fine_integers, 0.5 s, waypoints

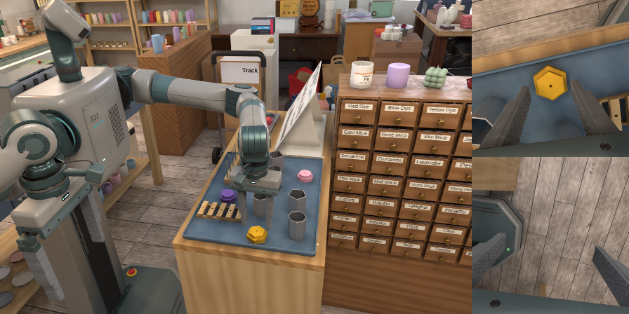R 306 -472 238, 0 0 -100, 0 -100 0, 128. L 586 -123 62, 0 0 -100, -99 14 0, 59. Camera 703 -872 715, -18 85 -50, 98 18 -6
30571,-47205,23780,31416,0,-34,12800,58588,-12280,6178,20535,-23757,-67,5912

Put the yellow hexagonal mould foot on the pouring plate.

30612,-47166,23786,31396,117,-30,12800,58539,-12252,3350,20604,-23817,4,5911
